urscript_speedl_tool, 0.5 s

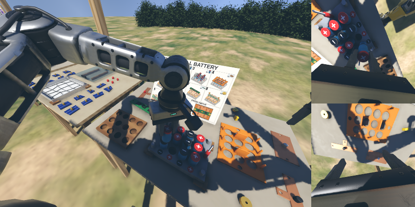R 462 278 166, 0 100 0, 8 0 100, 110. L 40 304 210, -1 100 0, -97 -1 -26, 32. Base. Head 12 41. Camera 460, 0 65 76, 100 0 0

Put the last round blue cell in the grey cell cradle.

speedl(in_tool([0.000, 0.000, 0.000, 0.00, 0.00, 0.00]), a=5) # right
rq_move(0) # right
speedl(in_tool([0.034, -0.046, 0.106, 0.00, 0.00, 0.00]), a=5) # left
rq_move(207) # left
set_base([0.000, 0.000, 0.000])
set_head([0.00, 0.00])
